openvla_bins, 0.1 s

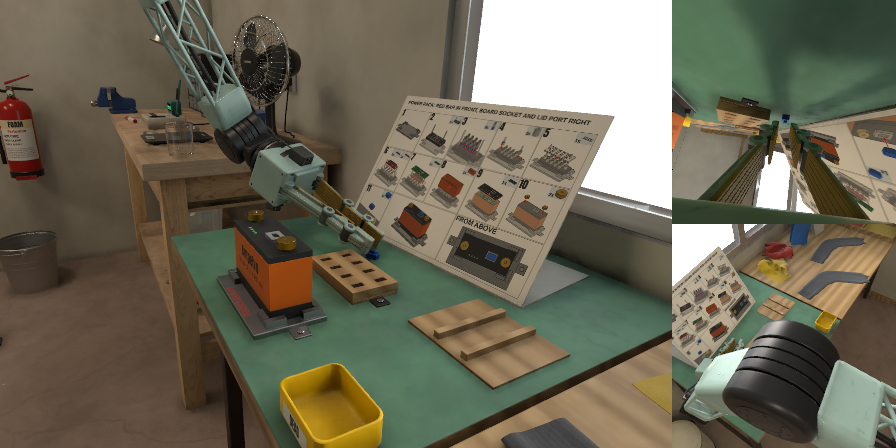R 52 22 790, 72 59 -35, 59 -26 76, 22. Camera 325, 2 -94 -34

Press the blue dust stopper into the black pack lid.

128 130 129 128 128 128 33
